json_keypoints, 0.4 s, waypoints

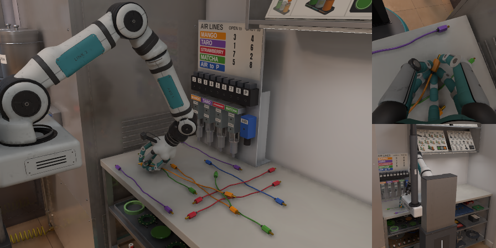R 484 115 31, -35 55 -76, 93 31 -20, 13, tips 0 -16 148, 29 -10 151, 6 9 149, -10 13 147, -12 -5 147. Base. Camera -84 -932 594, 55 77 -32, 81 -58 0
{"arm": {"points": [525.8, 48.5, 122.2, 468.1, 109.6, 34.9, 499.2, 120.0, 28.1], "thumb": [0.0, -16.5, 147.7], "index": [29.3, -9.6, 151.2], "middle": [6.3, 9.4, 148.7], "ring": [-9.8, 13.2, 146.9], "little": [-12.4, -4.6, 147.0]}, "base": [0.0, 0.0, 0.000]}

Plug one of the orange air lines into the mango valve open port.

{"arm": {"points": [526.0, 48.9, 122.4, 474.4, 111.8, 33.7, 492.9, 118.1, 29.6], "thumb": [0.0, -5.9, 142.6], "index": [12.7, -4.7, 148.1], "middle": [-0.8, -4.1, 140.3], "ring": [-9.5, 13.0, 146.5], "little": [-7.3, -1.2, 144.8]}, "base": [0.2, 0.4, 0.000]}
